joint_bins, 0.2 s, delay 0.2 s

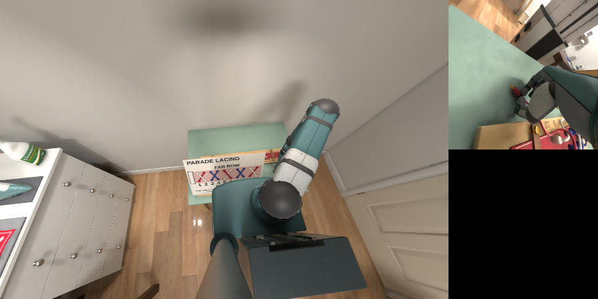R joints 39 78 92 48 171, 307 -214 1, 5 9 -100, -85 53 0, 0, tips 17 35 106, 19 55 108, 6 44 74. Torso joints 833. Base. Head -6 63. Camera 3 166 965, 45 -4 -89, -10 -100 0

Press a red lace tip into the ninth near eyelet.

128 128 128 128 128 0 128 129 128 129 126 128 128 128 128 128 128 128 128 128 128
